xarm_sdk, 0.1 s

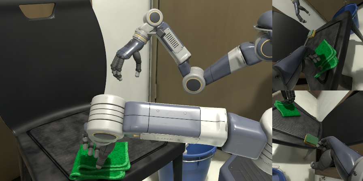R 585 -276 559, 0 0 -100, 91 42 0, 60, tips 15 10 124, 21 84 125, 4 85 125, -13 85 121, -27 87 109. L 675 142 486, 24 -12 -96, 5 99 -11, 19, tips 15 -30 124, 21 -64 126, 4 -65 125, -12 -65 122, -27 -67 110. Camera 626 703 904, -7 -92 -38, -100 7 0
right.set_servo_cartesian([584.7, -275.9, 559.4, 179.8, -0.1, 114.9])
right.set_gripper_position(531)
right.move_thumb(15.1, 9.5, 124.4)
right.move_index(20.9, 84.3, 125.3)
right.move_middle(3.9, 84.7, 125.0)
right.move_ring(-12.6, 85.0, 121.5)
right.move_little(-27.3, 87.1, 109.5)
left.set_servo_cartesian([675.3, 142.3, 485.6, -173.5, 14.3, 178.5])
left.set_gripper_position(170)
left.move_thumb(14.9, -29.9, 124.2)
left.move_index(20.7, -63.6, 125.5)
left.move_middle(3.9, -64.7, 125.1)
left.move_ring(-12.4, -64.6, 121.6)
left.move_little(-27.3, -67.5, 109.6)

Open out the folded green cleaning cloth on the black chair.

right.set_servo_cartesian([584.7, -275.8, 559.3, 179.8, -0.1, 114.9])
right.set_gripper_position(532)
right.move_thumb(15.2, 8.8, 124.3)
right.move_index(21.2, 84.7, 125.3)
right.move_middle(3.9, 84.8, 125.0)
right.move_ring(-12.6, 84.7, 121.5)
right.move_little(-27.4, 87.2, 109.4)
left.set_servo_cartesian([669.8, 144.6, 466.7, -167.7, 13.1, 179.9])
left.set_gripper_position(82)
left.move_thumb(15.8, -36.8, 122.3)
left.move_index(20.7, -60.8, 124.5)
left.move_middle(3.9, -63.5, 124.6)
left.move_ring(-12.4, -64.4, 121.6)
left.move_little(-27.2, -66.3, 109.6)
